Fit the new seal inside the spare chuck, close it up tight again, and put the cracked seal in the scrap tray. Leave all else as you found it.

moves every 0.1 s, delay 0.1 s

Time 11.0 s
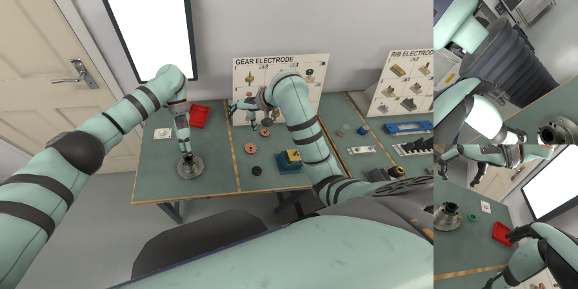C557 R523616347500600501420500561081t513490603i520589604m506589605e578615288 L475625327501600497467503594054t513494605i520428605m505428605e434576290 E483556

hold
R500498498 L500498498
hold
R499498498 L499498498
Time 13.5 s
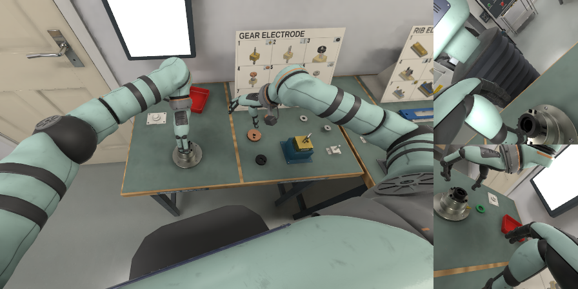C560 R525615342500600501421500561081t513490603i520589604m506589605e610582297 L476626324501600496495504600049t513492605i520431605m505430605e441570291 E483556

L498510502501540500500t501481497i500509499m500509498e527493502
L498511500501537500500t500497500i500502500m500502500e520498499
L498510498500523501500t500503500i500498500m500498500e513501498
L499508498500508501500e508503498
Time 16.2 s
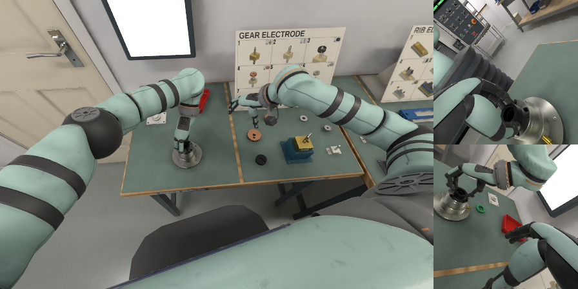C560 R525615341500600501421500561081t513490603i520589604m506589605e610582297 L475633326499600497511504599027t512479604i520441605m505439604e447567291 E483556

L500499498500487499500
L500499499t503470488
Lt503471488
L500499499500500500500
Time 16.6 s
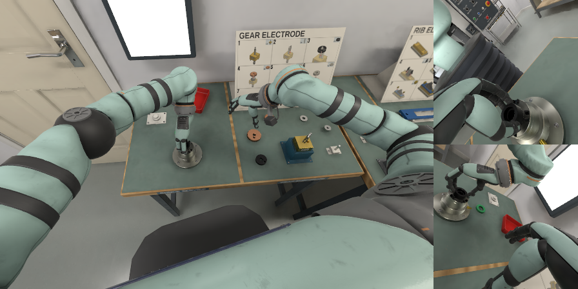C560 R525615342500600501421500561081t513490603i520589604m506589605e610582297 L475633326500600496499504600027t511479604i520441605m505439605e445568291 E483556

L500499499500498500500t502473490i498515496m500515495
L500499498500487500500t502477492i498513497m500514496
L500498498500473500500t501480494i498512497m500512496e477508497
L499499499501461500500t501482494i498511497m499511496
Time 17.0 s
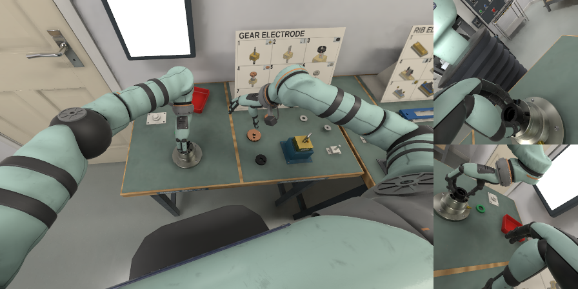C560 R525615342500600501421500561081t513490603i520589604m506589605e609582297 L474633326500600496485504599027t511479604i521441605m506439605e442568291 E483556

L499499499501453500500t501483495i498510498m499511497
L500499499500449500500t501485496m499511497
L500499500500448499500i498509498m500510497
L499499500501448499500t500485496e449504478
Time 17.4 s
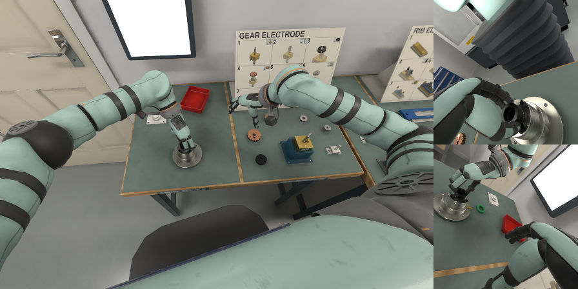C560 R525615342500600501421499561081t513490603i520589604m506589605e610582298 L475633325502600497418503557028t511480604i522441605m506439605e418573285 E483556

L499499500501448500500t500486496m500509497
L499499500501448500500
L498499501501449500500i498508498m499508498
L498499501501452500500
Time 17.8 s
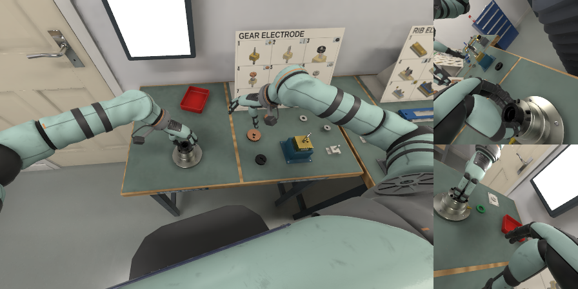C560 R525615342500600501421499561081t513490603i520589604m506589605e609582298 L475633325501600500402501482028t511480604i522440605m506439605e400570277 E483556

L499500500501455499500e486497490
L499500499501454499500t499486497e492522485
L499499500501451500500
L498499501502448500500
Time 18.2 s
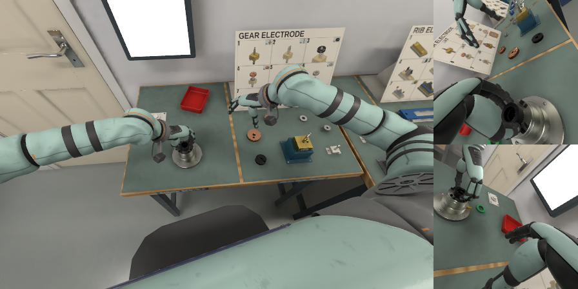C560 R525615342500600500421500561081t513490603i520589604m506589605e609582298 L476633325502600500437501422028t509481604i522441605m506439605e397575271 E483556

L498498501502447501500
L498499500502448501500
L499499500502449501500
L499498500501456501500
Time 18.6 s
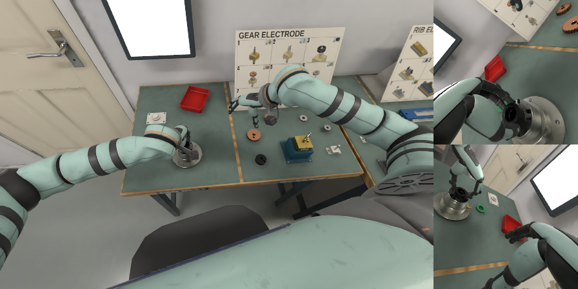C560 R525615342500600501421499561081t513490603i520589604m506589605e609582298 L476633326501600502502502400028t509481604i522441605m505440605e405587270 E483556

L498498500501466502500
L498498500501479502500
Lt504484496m500505498
L498499499501498501500
